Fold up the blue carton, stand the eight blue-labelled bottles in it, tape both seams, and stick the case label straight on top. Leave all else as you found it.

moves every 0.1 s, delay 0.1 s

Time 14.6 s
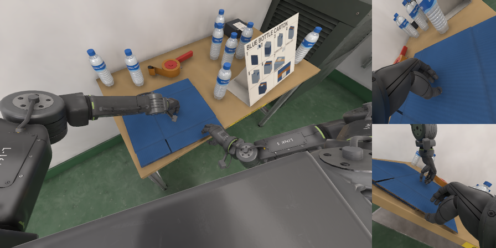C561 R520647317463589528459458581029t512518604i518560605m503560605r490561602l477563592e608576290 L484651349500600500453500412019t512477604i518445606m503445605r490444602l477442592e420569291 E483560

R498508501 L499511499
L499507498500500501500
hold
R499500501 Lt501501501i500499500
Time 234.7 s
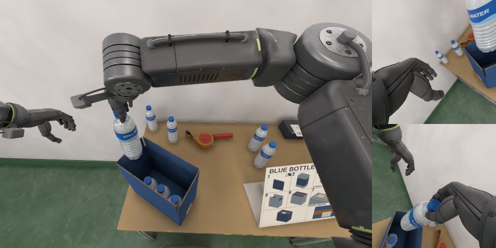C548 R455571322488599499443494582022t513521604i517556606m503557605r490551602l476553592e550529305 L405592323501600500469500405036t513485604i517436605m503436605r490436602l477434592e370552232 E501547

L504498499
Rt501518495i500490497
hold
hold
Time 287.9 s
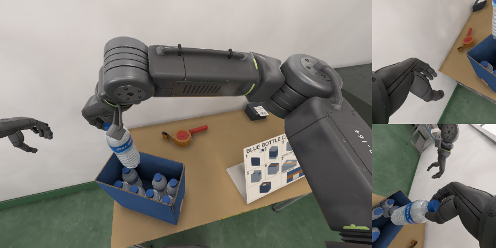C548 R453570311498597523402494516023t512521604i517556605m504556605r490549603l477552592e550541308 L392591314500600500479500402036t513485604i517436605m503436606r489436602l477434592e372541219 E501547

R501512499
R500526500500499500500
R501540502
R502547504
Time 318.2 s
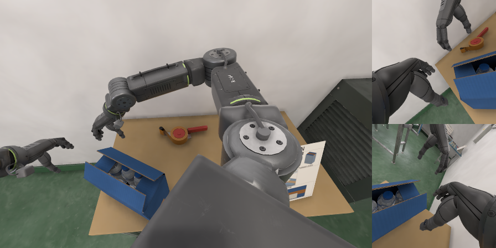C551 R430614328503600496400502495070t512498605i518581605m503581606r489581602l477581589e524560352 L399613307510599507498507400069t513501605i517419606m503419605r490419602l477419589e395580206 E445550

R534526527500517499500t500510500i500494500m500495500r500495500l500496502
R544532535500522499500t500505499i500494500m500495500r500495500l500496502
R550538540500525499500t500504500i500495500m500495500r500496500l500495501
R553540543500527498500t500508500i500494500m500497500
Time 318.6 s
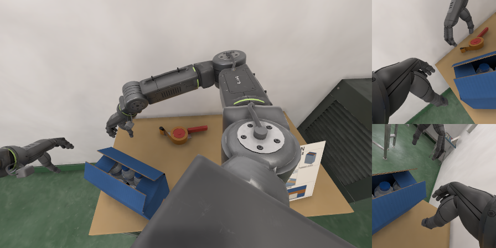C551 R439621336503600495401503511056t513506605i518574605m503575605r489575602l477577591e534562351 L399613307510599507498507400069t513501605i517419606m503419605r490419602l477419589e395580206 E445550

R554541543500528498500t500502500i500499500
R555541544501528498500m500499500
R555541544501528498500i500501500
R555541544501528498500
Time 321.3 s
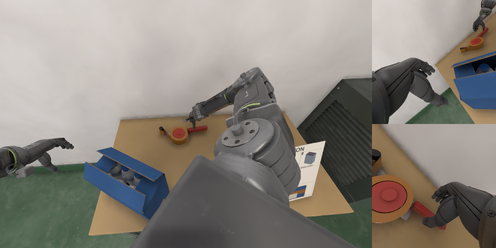C551 R509676395502600492481509598050t513508604i518571605m503571605r489571602l477573592e551573345 L398614307510599507498507400069t513501605i517419606m503419605r490419602l477419589e394580206 E445550

R502530499
R501531499
R500529498
R501527498
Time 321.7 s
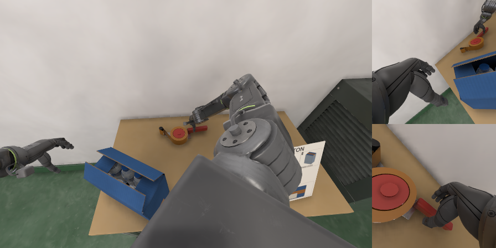C551 R510685395502600491480509598050t513508604i518571605m503571605r489571602l477573592e547579344 L398614307510599507498507400069t513501605i517419606m503419605r490419602l477419589e394580206 E445550

R501526498
R501524498
R500516498
R500508498
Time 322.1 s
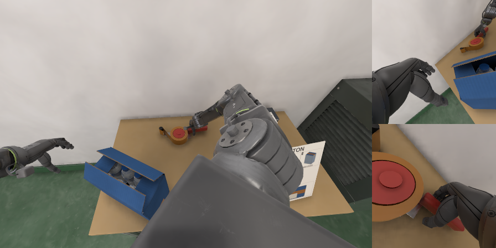C551 R510694395502600491480509598050t513508604i518571605m503571605r489571602l477573592e542587342 L398614307510599507498507400069t513501605i517419606m503419605r490419602l477419589e394580206 E445550

hold
hold
hold
R500500499t500505500i500494500m500495500r500495500l500495500
R500501499
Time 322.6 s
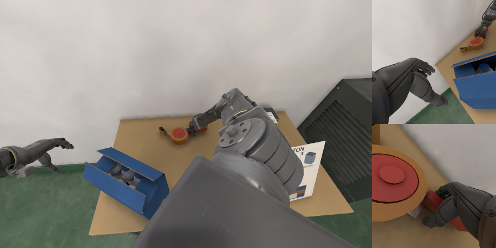C551 R510696395502600492481509598050t513508604i518570605m503570605r489571602l477573592e540589341 L398614307510599507498507400069t513501605i517419606m503419605r490419602l477419589e394580206 E445550

R500500499t500505500m500495500r500495500l500495500
Rt500504500i500495500m500495500r500495500l500495500
R501499498t500504500m500495500r500495500l500495500
Rt500504500i500495500m500495500r500495500l500495500
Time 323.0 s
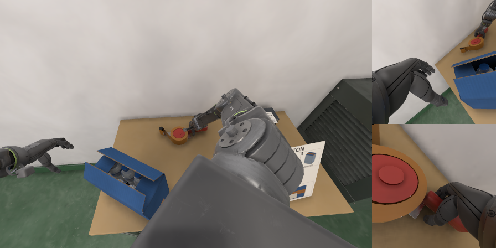C551 R510696395502600492481508598038t513514604i518565605m503564605r489565602l477566592e540589341 L398614307510599507498507400069t513501605i517419606m503419605r490419602l477419589e394580206 E445550

Rt500504500i500495500m500496500r500495500l500495500
Rt500504500i500496500m500496500r500495500l500495500
Rt500504500i500496500m500496500r500495500l500495500
Rt500504500i500496500m500496500r500495500l500495500
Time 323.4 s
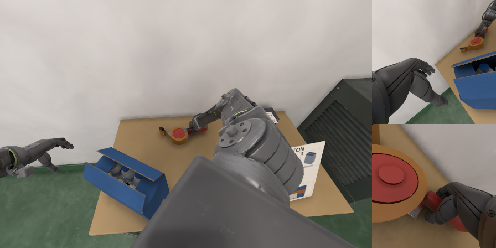C551 R510696395502600492480509598028t513518604i518560605m503559605r489559602l477560592e540589341 L398614307510599507498507400069t513501605i517419606m503419605r490419602l477419589e394580206 E445550

Rt500504500i500496500m500495500r500500499l500495500
R500497498t500504500i500496500m500495500r500502500l500495500
R498489498t500504500i500496500m500495500r500502500l500495500
R497479497t500504500i500495500m500499500l500495500e507481508
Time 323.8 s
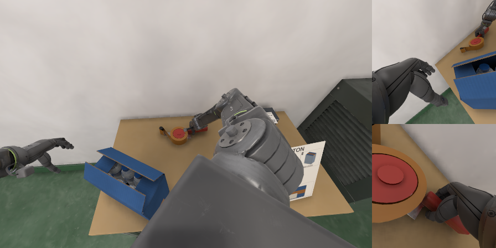C551 R510696395502600491480509598018t513523604i518555605m503553605r489557602l477553592e540589341 L398614307510599507498507400069t513501605i517419606m503419605r490419602l477419589e394580206 E445550

R495472497500499500500t500502500i499500500l500499500
R495468497t501516495i499494498m500496498r500498499l500499500
R495467497t503530488i499487495m500492497r500496499l500498500
R495467497t505537481i500481492m500490496r501495499l501497499
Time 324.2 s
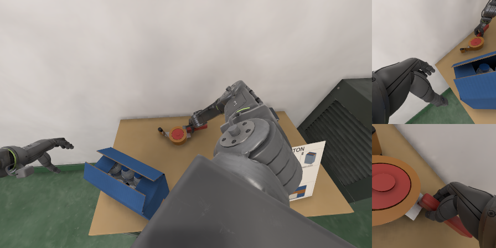C551 R508689395502600492480508598016t513523605i517553605m503551605r489557602l477551592e543582344 L398613306510599507498507400069t513501605i517419606m503419605r490419602l477419589e394580206 E445550

R495467497t504534482m501493497l501495499
R495470497t503528485i498477490m501495498r500497499l501494498
R497478498t502526486l500496499
R498487498r500498500
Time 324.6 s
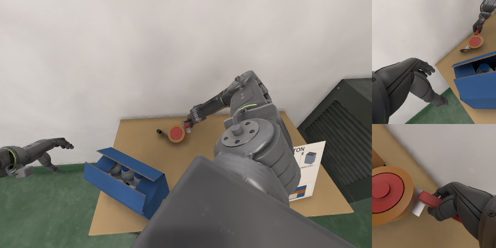C551 R507679394502600492480508598002t514533602i521552605m504543602r490552601l477550592e548575345 L398613306510599506498507400069t513501605i517419606m503419605r490419602l477419589e394580206 E445550

Rm500499500
hold
Rr500498500l501497500
hold
Ri496486494m500489492r501487493l504489495
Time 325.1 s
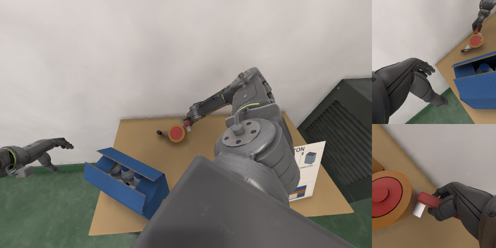C551 R506676394503600492480509598001t513533602i521552605m504542602r490550601l477549591e549573345 L398613306510599506498507400069t513501605i517419606m503419605r490419602l477419589e394580206 E445550

Rr501487493
Rr501487492l503491496
R501498498t503525486i499485494m500493495r501489491l502497499
Rr501489490l501499500
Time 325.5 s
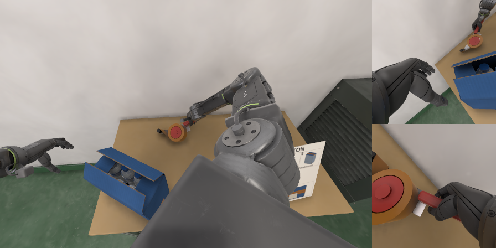C551 R506676394502600492480509598000t514534602i518552604m504539599r491536594l479541588e549573345 L398613306510599507498507400069t513501605i517419606m503419605r490419602l477419589e394580206 E445550

Rr502490490l502498499
Ri499486495r503490490l502496498
Rr504491490l502495497
hold
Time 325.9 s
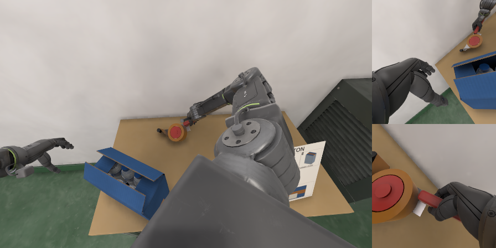C551 R506676394502600492480509598000t514534601i518551603m504538599r492532590l480539587e550573345 L398613306510599506498507400069t513501605i517419606m503419605r490419602l477419589e394580206 E445550

hold
R502507499497499499500
R504517498495497498500
R506525498494495497500
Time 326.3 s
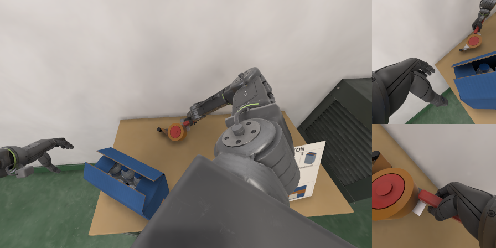C551 R506676394503600491479509597000t515535601i518551603m504537598r492531589l481536586e549573345 L398613306510599507498507400069t513501605i517419606m503419605r490419602l477419589e394580206 E445550

R507528498494494495500l501499499
R506530497493494495500t501519489i499486494m500497497l503497497
R506530497493494495500t500516490i499486494r502497495l504495496
R506529497494494495500i499486493l504495495
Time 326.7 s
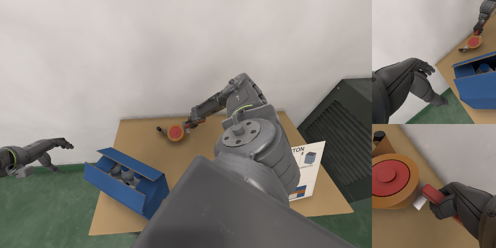C551 R509686394508598484474518595000t515543598i517549603m504533595r494526583l481535584e543579345 L398613307509599507498507400069t513501605i517419606m503419605r490419602l477419589e394580206 E445550

R505525498495494495500t501513492i500485493r502498496l504495495e469521497
R503517499i501484492r502498497l504496496
hold
Rr501498498
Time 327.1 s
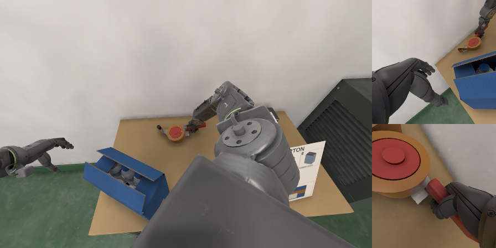C551 R511695393513597477469526592000t514545597i517549603m504532594r497523579l483531580e534585344 L398613307510599507498507400069t513501605i517419606m503419605r490419602l477419589e394580206 E445550

Ri498486493r501498496
Rr502497494
Rr502497493
R501499499t498486502i495488493m500495493r498499495l501497495
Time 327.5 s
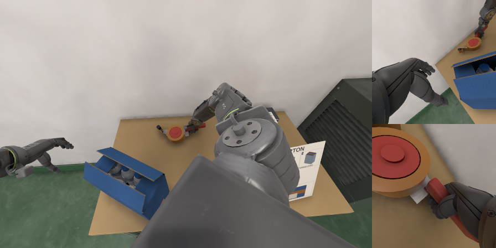C551 R510695393513596477469526591000t515546596i522546601m504532594r497522577l484531580e533586344 L398613307510599507498507400069t513501605i517419606m503419605r490419602l477419589e394580206 E445550

Rt497479505m500490489r498496491l502496494
Rt497471506m500491488r498495489
Rt499477505m500494490r497495488
Rt500482503r497495488l502498496
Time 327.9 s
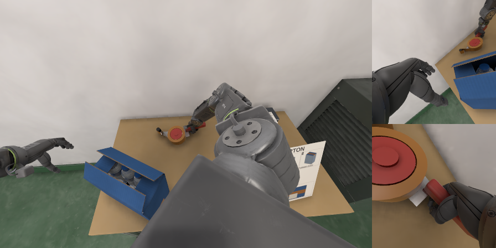C551 R511695393513596477469526591000t514530599i520539597m504525586r495520572l484529577e533586344 L398613307510599507498507400069t513501605i517419606m503419605r490419602l477419589e394580206 E445550

R500498499501499499500t501488501m500499494r496496489l502498496
Rt500489501i497494495m500500495r496498491
R500498498t497493501i497493494m500500495
R501499498500499498500
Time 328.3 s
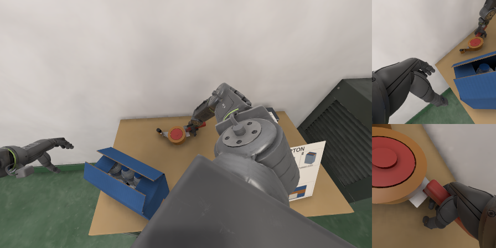C551 R511695393514597478469526591007t514508602i517534594m504522576r491518568l483527575e533586344 L398613306510599507498507400069t513501605i517419606m503419605r490419602l477419589e394580206 E445550

R501499498
hold
hold
Rt495514500i499496497m500501496
